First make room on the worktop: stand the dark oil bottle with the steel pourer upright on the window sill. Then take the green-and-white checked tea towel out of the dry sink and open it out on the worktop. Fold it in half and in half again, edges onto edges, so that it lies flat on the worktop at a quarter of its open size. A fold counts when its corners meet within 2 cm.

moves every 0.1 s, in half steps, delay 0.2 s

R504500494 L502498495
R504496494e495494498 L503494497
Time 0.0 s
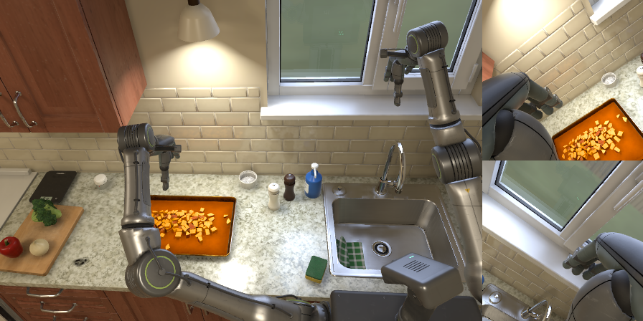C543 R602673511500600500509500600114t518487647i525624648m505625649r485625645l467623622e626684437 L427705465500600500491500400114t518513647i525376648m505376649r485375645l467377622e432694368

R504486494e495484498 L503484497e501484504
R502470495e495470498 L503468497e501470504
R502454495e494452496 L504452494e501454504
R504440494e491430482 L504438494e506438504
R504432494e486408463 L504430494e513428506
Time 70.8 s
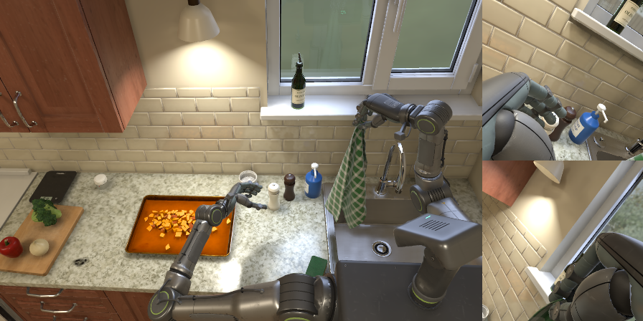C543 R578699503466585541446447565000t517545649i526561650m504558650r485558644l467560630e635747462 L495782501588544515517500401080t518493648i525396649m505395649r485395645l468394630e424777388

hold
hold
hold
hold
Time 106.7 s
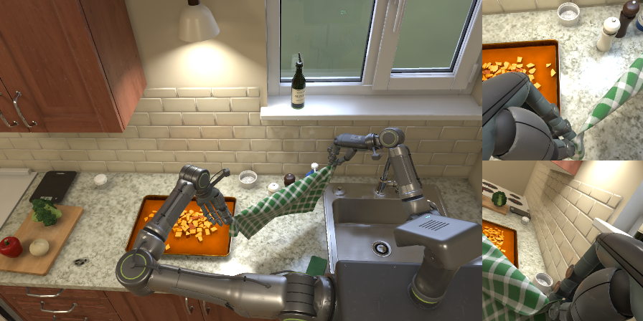C543 R568770529461592505420463548000t517545649i526561650m504558649r485558644l467560630e634776451 L467775466541581457522446419000t517451648i526438650m504443649r485443645l467441629e412733391

R494552472500494496500 L545570416484496525500
R496550472500494496500 L543572428490496523500
R502552471499494492500 L534570461502500512500
R506554470500494489500 L525568499516506498500
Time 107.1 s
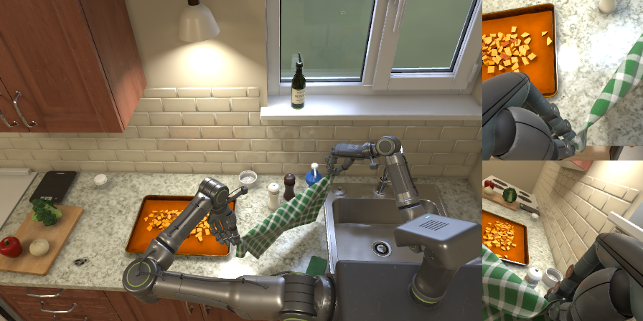C543 R566779525463593504417465544000t517545649i526561650m504558649r485558644l467560630e631782447 L474788452531581450532442425000t517451648i526438650m504443649r485443645l467441629e414747392

R509556469499494487500 L517564528530510489500
R511554468499494487500 L513562544539510485500
R516552464498494488500 L509560552547508489500
R520550462498496490500 L508560559549504494500
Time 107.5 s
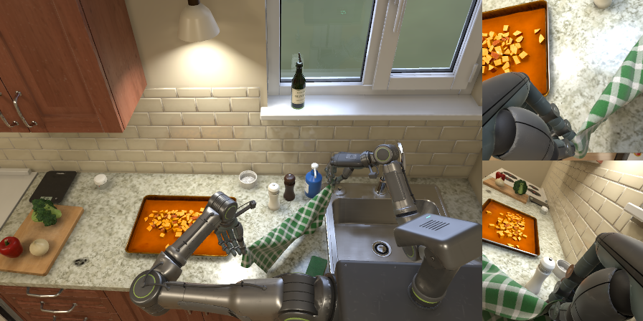C543 R567788521469595502414471542000t517545649i526561650m504558649r485558644l467560630e629787443 L477799455532586459527450417000t517451648i526438650m504443649r485443645l467441629e415757387

R521550460499496492500 L505560564551500498500
R521550460499494492500 L504560567550496502500
R523552459 L503560570547494506500
R522552457500494494500 L503560570543496507500
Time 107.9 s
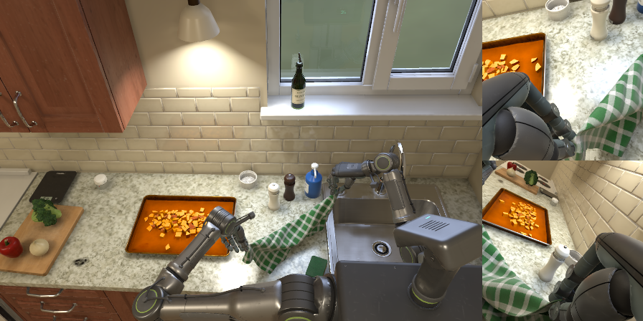C543 R570797515474597501412476540000t517545649i526561650m504558649r485558644l467560630e629794437 L478810466534593482524473407000t517451648i526438650m504443649r485443645l467441629e418768380

R522552457500494494500 L504560571535498508500
R522552457500494494500 L504560573529500508500
R522552457498494494500 L506562577520502507500
R522552457498494494500 L506562579512504508500
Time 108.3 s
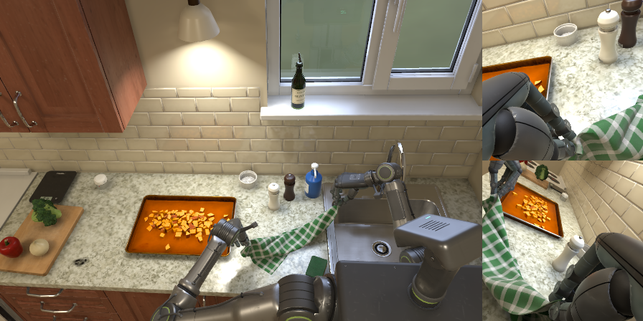C543 R574806508477597501409479537000t517545649i526561650m504558649r485558644l467560630e628800431 L478820479530595502526494404000t517451648i526438650m504443649r485443645l467441629e428787378

R523550459498494494500 L506562579505504509500
R523548459498494494500 L505558575502506510500
R519540465498494494500 L505548562
R515530473 L503536548501504508500
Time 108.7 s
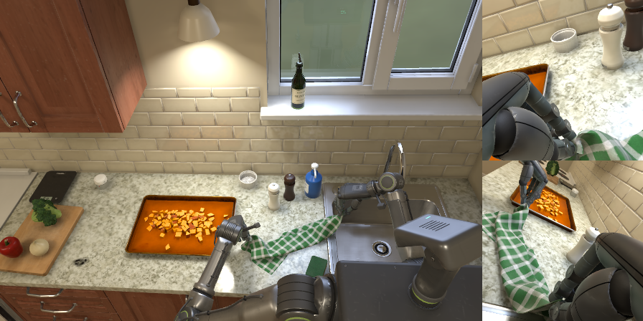C543 R577815501480598499408482534000t517545649i526561650m504558649r485558644l467560630e628806424 L479831492527596506524499403000t517451648i526438650m504443649r485443645l467441629e441801385

R508518482 L502520529
hold
hold
hold
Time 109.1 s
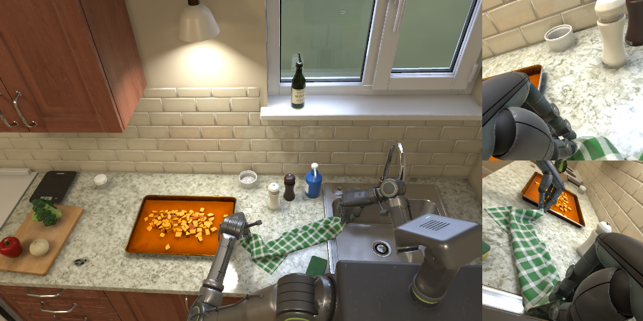C543 R579819498482598498407484533000t517545649i526561650m504558649r485558644l467560630e627809421 L479836499524597505522500402000t517451648i526438650m504443649r485443645l467441629e447806390

hold
R504498499
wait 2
L500496500
hold
